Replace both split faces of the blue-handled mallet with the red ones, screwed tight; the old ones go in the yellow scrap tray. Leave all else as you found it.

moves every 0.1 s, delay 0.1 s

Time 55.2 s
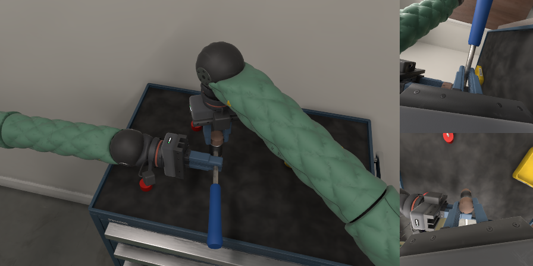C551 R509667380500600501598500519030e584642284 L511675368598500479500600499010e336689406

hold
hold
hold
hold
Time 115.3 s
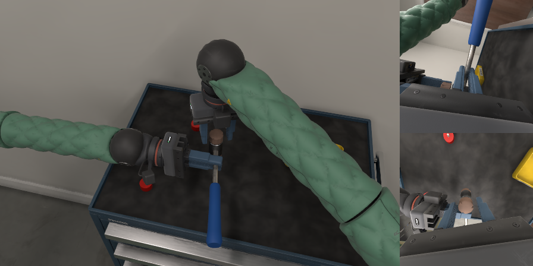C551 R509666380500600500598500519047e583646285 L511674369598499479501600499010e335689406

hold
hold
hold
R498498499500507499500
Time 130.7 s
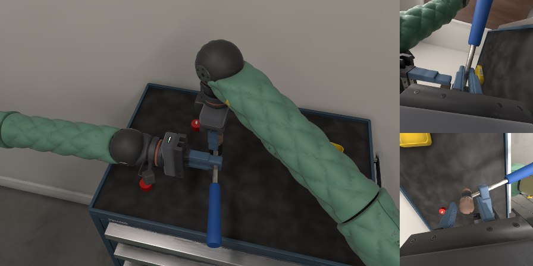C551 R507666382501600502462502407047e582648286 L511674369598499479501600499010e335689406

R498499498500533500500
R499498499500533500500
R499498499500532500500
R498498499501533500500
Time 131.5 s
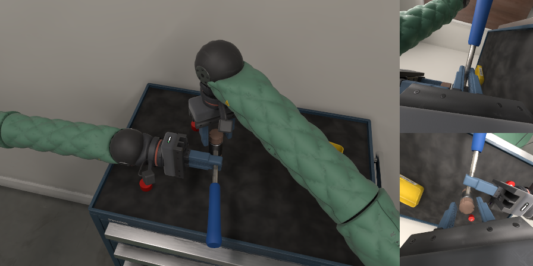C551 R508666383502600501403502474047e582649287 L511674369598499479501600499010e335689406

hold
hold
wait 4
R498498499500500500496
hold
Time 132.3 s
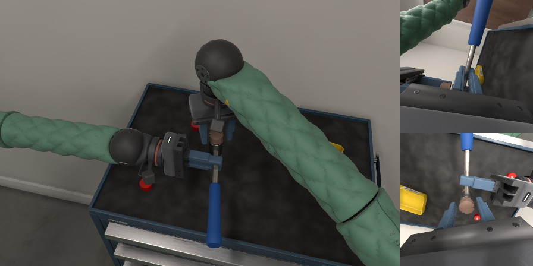C551 R508666382502600501402502481047e582649287 L511674369598499479501600499010e335689406

hold
hold
R499498500500500499496
hold
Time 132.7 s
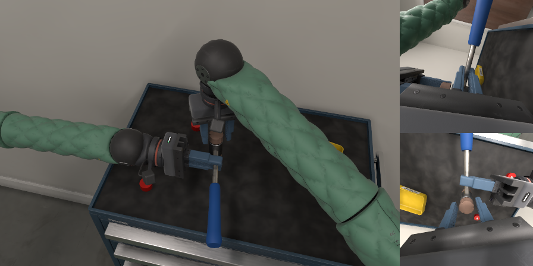C551 R508666382503600501402503481039e582649287 L511674369598499479501600499010e335689406

R498498499500500500496
R498499499
R499499499500500500496
hold
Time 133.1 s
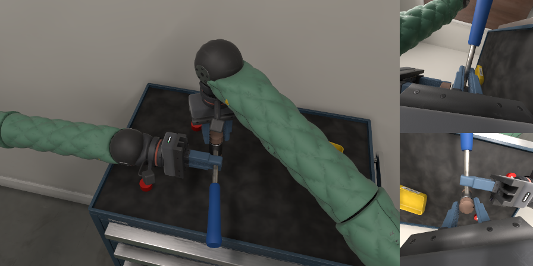C551 R508666382502600501402503481031e582649287 L511674369598499479500600499010e335689406

R499498499500500500496
hold
R498498499501500500496
hold
hold
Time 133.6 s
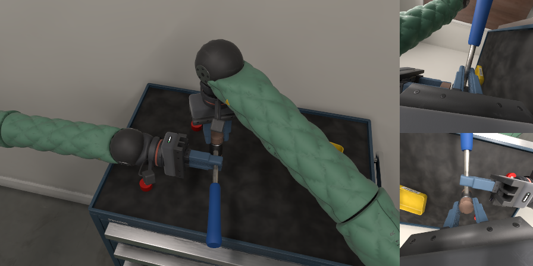C551 R508666382502600501402502481030e582649287 L511674369598499479500600499010e335689406

hold
R499498500500500499505
hold
R499498499500500500500
hold
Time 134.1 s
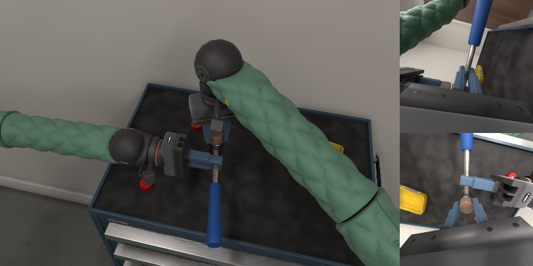C551 R508666382503600501402503481030e582649287 L511674369598499479501600499010e335689406

R498498499
hold
hold
hold
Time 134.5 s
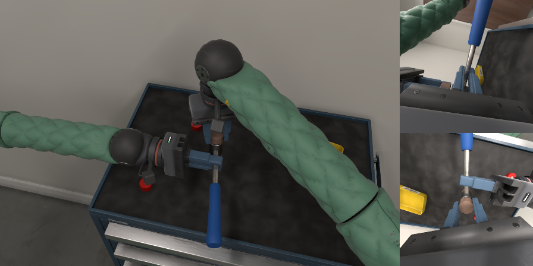C551 R508666382502600501402503481030e582649287 L511674369598499479501600499010e335689406

hold
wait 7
R499498499500491500500
R499498499500475500500
R499498499500463499500
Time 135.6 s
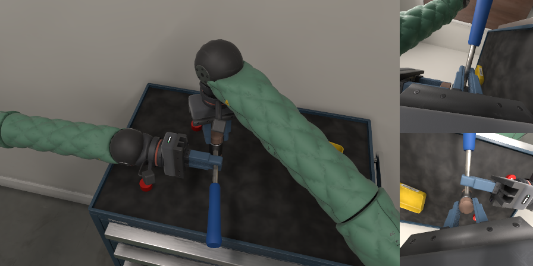C551 R508666382502600501406502466030e582649287 L511674369598499479500600499010e335689406

R499498499500459499500
R499498499499458500500
R499498499499458500500
R498498500499457499500
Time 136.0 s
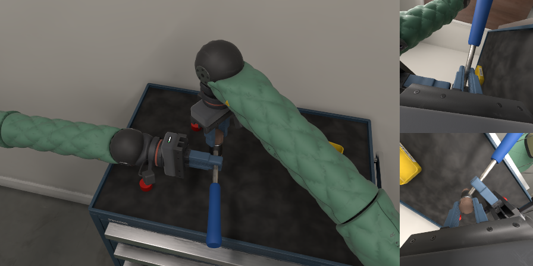C551 R508666382502600502441503420030e582649286 L511674369598499479500600499010e335689406

R498498499499458499500
R498498499499458500500
R499498499499458500500
R499498499499457500500
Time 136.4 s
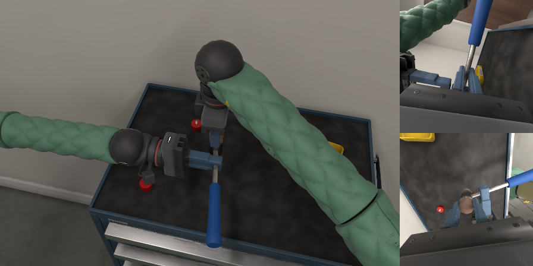C551 R507666381501600502496502400030e582650286 L511674369598499479500600499010e335689406

R498498500499457499500
R498498500499458499500
R498498499499458499500
R499498499499458500500
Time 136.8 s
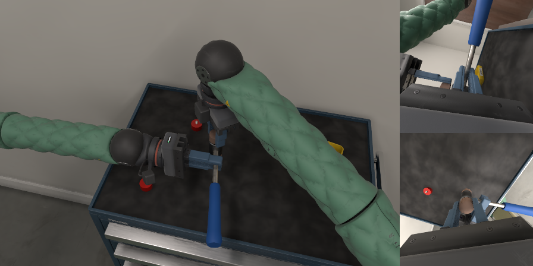C551 R507666381500600502553502415030e582650287 L511674369598499479501600499010e335689406

R499498499499458500500
R498498499499458499500
R498498499499457499500
R498498499499457499500
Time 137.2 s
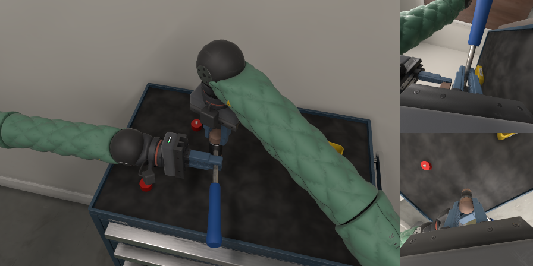C551 R508666380499600501592501460030e582651287 L511674369598499479501600499010e335690405

R498498499499458499500
R498498499499458499500
R498498499499466499500
R499498499500482499500
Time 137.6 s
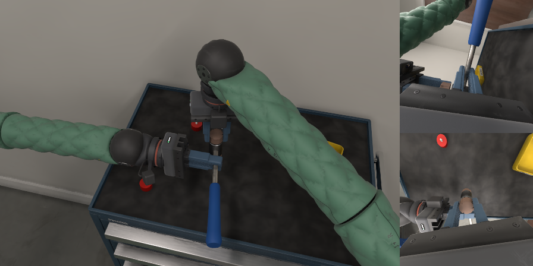C551 R508666380499600500599501515030e581651287 L511674369598499479501600499010e335690405

hold
R499498499500500500500
hold
hold
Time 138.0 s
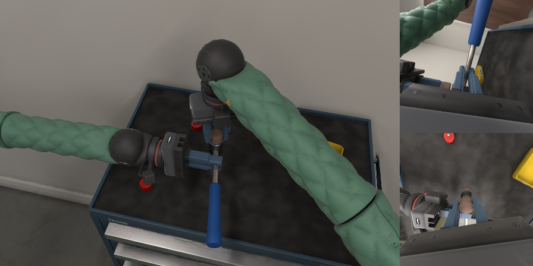C551 R508666380499600500598501519030e582651287 L511674369598499479501600499010e335689406

hold
Re499498503
hold
R499497499e500494501
hold
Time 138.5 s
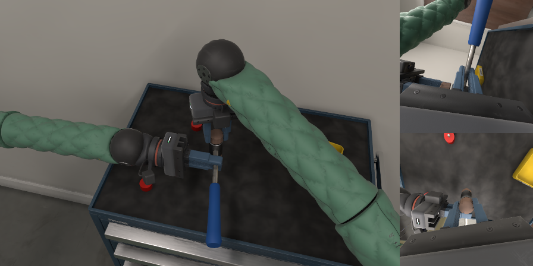C551 R508666380499600500598501519030e582650287 L511674369598499479501600499010e335689406

Re500492501
R498498499
R499496499e500492502
R498499499e498504504
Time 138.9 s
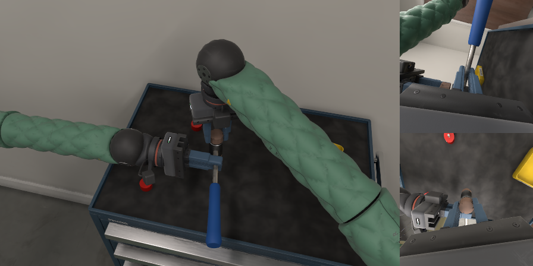C551 R508666380499600500598501519030e583646286 L511674369598499479501600499010e335689406

R499499499
hold
hold
hold
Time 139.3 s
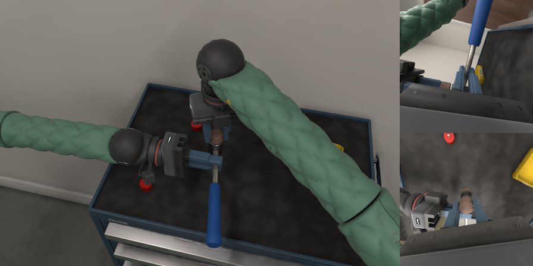C551 R508666380499600500598501519030e582647286 L511674369598499479501600499010e335689406

hold
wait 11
R498499499500500500517
hold
hold
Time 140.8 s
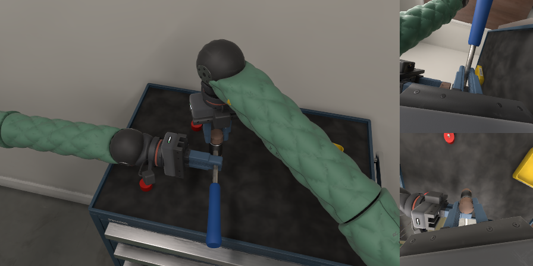C551 R508666380499600500598501519047e582648286 L511674369598499479501600499010e335689406

R499498499
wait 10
R498498499500500500496
hold
hold
R499498500500500499496
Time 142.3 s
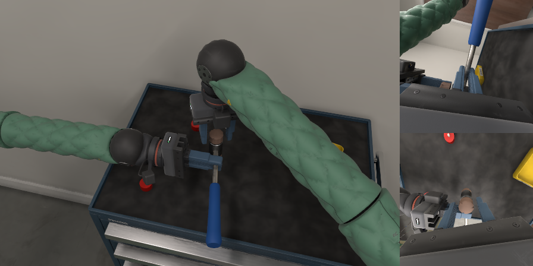C551 R508666380499600500598501519043e582648286 L511674369598499479501600499010e335689406

hold
R498498499500500500496
hold
R498498499500500500496
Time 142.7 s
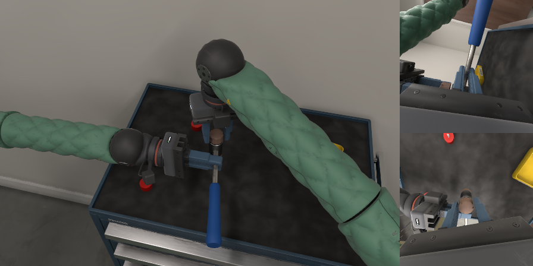C551 R508666380499600500598501519036e582647286 L511674369598499479501600499010e335689406

hold
R499499499500500500496
R499499499
R499498499500500500496
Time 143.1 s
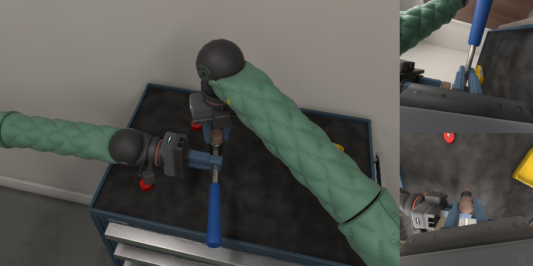C551 R508666380499600500598501519030e582648286 L511674369598499479500600499010e335689406

hold
R498499499500500500496
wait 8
R498498500
hold
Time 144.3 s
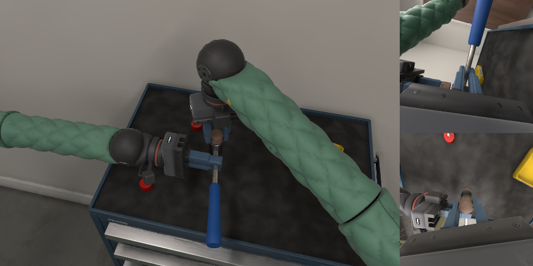C551 R508666380499600500598501519030e582647286 L511674369598499479500600499010e335689406

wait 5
R498498499500500500516
hold
hold
hold
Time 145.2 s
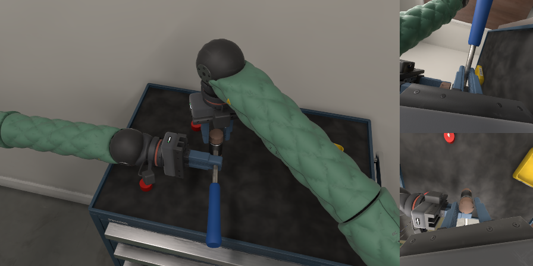C551 R508666380499600500598501519046e582647286 L511674369598499479501600499010e335689406

hold
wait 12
R499499499500504500500
R499499499500515500500
R499498499500526500500
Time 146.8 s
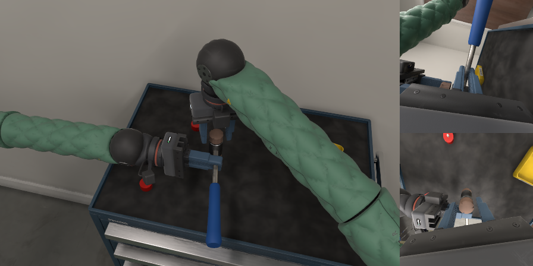C551 R508666380499600500599501511046e582648286 L511674369598499479501600499010e335689406

R498498500500532500500
R498498500500533500500
R498498500500533500500
R498498499500533500500
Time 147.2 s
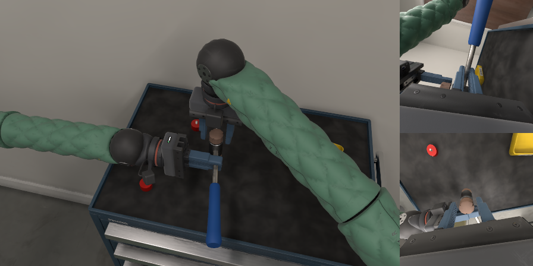C551 R508666380499600500594501465046e582648286 L511674369598499479501600499010e335689406

R498498499500532500500
R499498499500532500500
R499498499501532500500
R498498499501532500500
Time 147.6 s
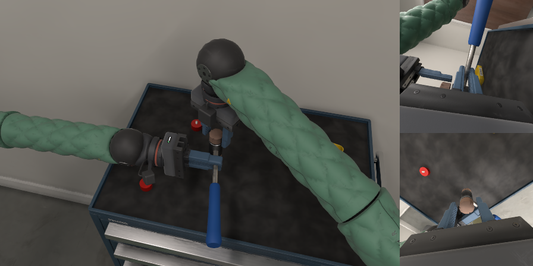C551 R507666381499600501568502427046e582648286 L511674369598499479501600499010e335689406

R498498499500532500500
R498498499500533501500
R498499499500532500500
R498499499500532500500
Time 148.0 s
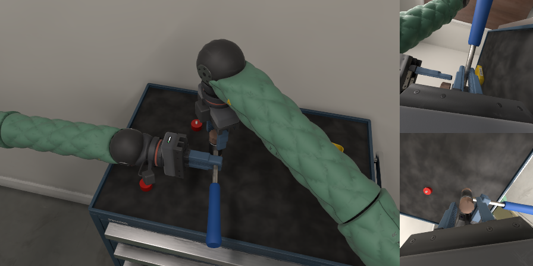C551 R507666381499600502528502404046e582648286 L511674369598499479501600499010e335689406

R498498499500533500500
R499498499500532500500
R499498499500532500500
R499498500500533500500
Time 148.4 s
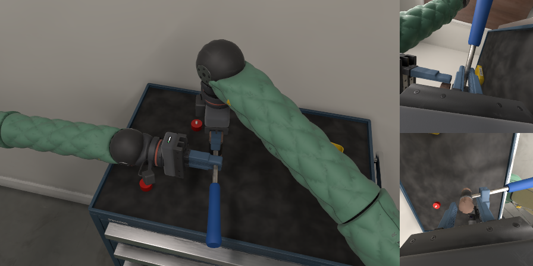C551 R507666382500600502482502402046e582648286 L511674369598499479501600499010e335689406

R498498500501533500500
R498498499501532500500
R499498499500532500500
R499498499500532500500
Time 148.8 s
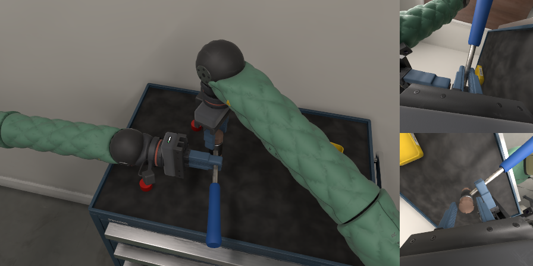C551 R507666382500600502440502420046e582649286 L511674369598499479501600499010e335689406

R498499500500532500500
R498499500500533500500
R498498499500532500500
R499498499500533500500
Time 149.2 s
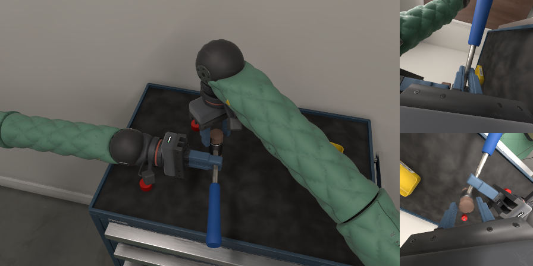C551 R508666383501600502410502456046e582649286 L511674369598499479501600499010e335689406

R499498499500528500500
R498498499500517500500
hold
hold
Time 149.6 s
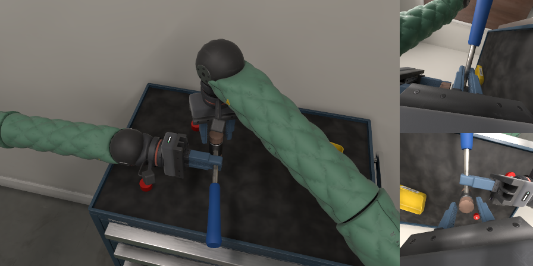C551 R508666383501600502402502481046e582649287 L511674369598499479501600499010e335689406

hold
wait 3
R499499499501500500496
hold
R499498499500500500500
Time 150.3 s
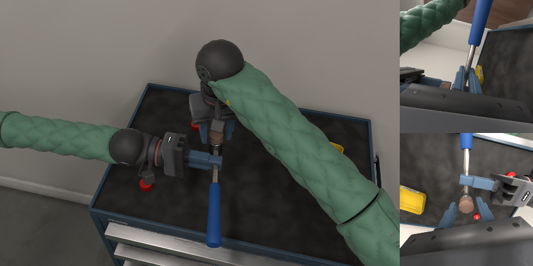C551 R508666383501600502402502481042e582649286 L511674369598499479501600499010e335689406

R498498499500500500496
hold
R498498499500500500496
hold
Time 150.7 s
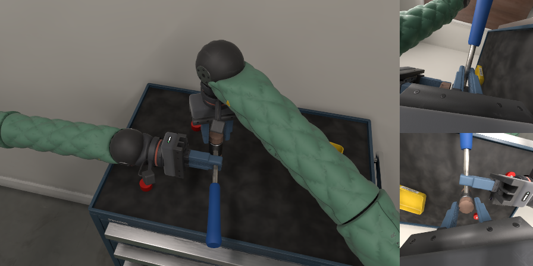C551 R508666383501600502402502481034e582649286 L511674369598499479501600499010e335689406

R499498499500500500496
hold
R498499500500500500496
R498499500
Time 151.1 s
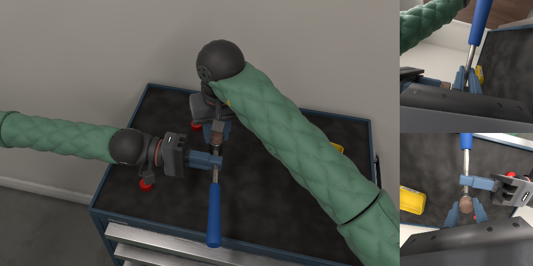C551 R508666383501600502402501481030e582649286 L511674369598499479500600499010e335689406

R498499499500500500496
hold
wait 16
R499498500500498500500
R499498500500492499500
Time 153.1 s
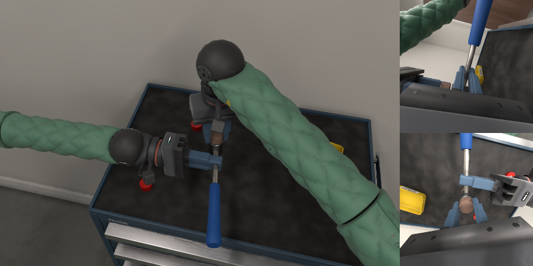C551 R508666383501600502402501481030e582649286 L511674369598499479500600499010e335689406

R498498499500487499500
R498499499500484500500
R498498499500484500500
R499498499500484500500
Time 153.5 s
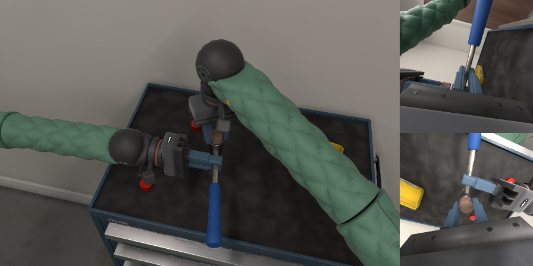C551 R508666383501600502407501463030e582649286 L511674369598499479500600499010e335689406

R499498499500484500500
R499499500500483500500
R498498500500484499500
R498498499500484499500
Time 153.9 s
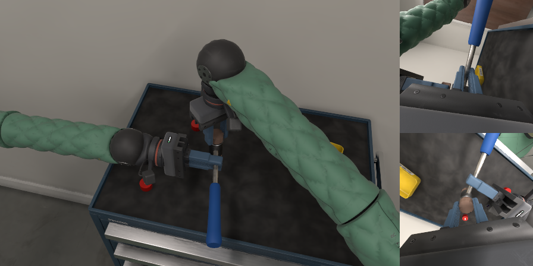C551 R508666383500600502418501443030e582649286 L511674369598499479500600499010e335689406

R498498499501484500500
R499498499500483500500
R499498499500484500500
R499499500500484499500
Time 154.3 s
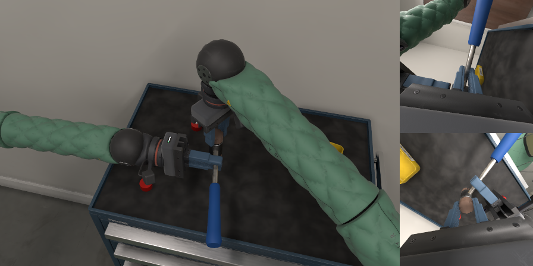C551 R507666382500600502433502425030e582650286 L511674369598499479500600499010e335689406

R498499500500483499500
R498498499500483500500
R498498499501484500500
R499498499501484500500
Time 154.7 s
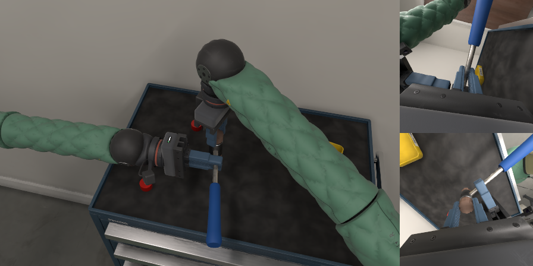C551 R507666382500600502452502412030e582650286 L511674369598499479500600499010e335689406

R499498499500486500500
R499498500500492500500
R498499500
hold
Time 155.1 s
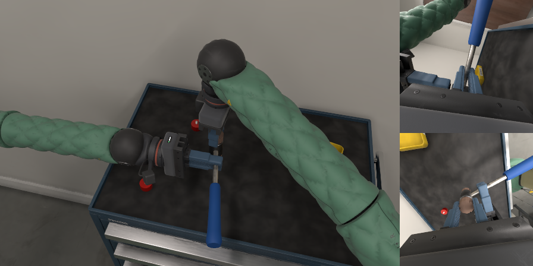C551 R507666382499600502467502406030e582650286 L511674369598500479500600499010e335689406

hold
R499498499501495499500
R499498499501481499500
R499498499500468499500
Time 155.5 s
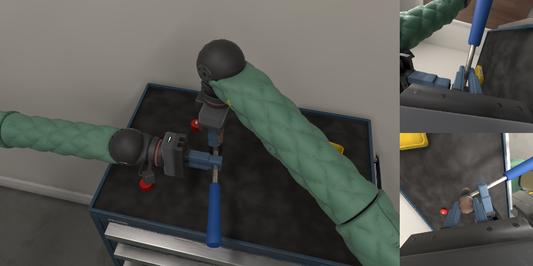C551 R507666382500600502472502404030e582650286 L511674369598499479501600499010e335689406

R498498500500462500500
R498499500500461500500
R498499500500461500500
R499498499500461499500
